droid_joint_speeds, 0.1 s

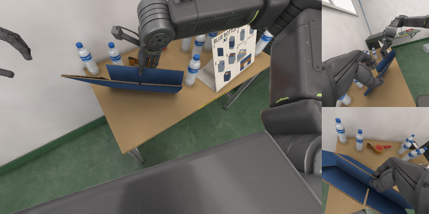R joints 107 38 -99 123 76 -78 116, 456 -51 307, -12 35 -93, 90 -36 -25, 0, tips 13 30 103, 17 40 105, 4 41 103, -10 40 101, -23 40 91. L joints 118 78 -95 114 142 -64 -14, 399 200 452, -21 -44 -87, -56 79 -26, 34, tips 12 -16 104, 17 -63 105, 3 -62 105, -10 -63 102, -23 -65 92. Torso joints 720. Base. Head -17 60. Camera 117 -18 633, 48 -15 -87, -29 -96 0

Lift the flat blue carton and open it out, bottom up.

[0.52, -0.04, -0.37, -0.03, 0.51, 0.19, 0.73, 1.00, 0.000, 0.000, 0.000, 0.000, 0.000, 0.000, 0.000, 0.000, 0.000, 0.000, 0.000, 0.000, 0.000, 0.000, 0.000, -0.05, -0.23, -0.04, 0.01, -0.07, 0.23, 0.09, 0.58, 0.000, 0.000, 0.000, 0.000, 0.000, 0.000, 0.000, 0.000, 0.000, 0.000, 0.000, 0.000, 0.000, 0.000, 0.000, -0.005, 0.000, 0.000, 0.00, 0.00, 0.00]
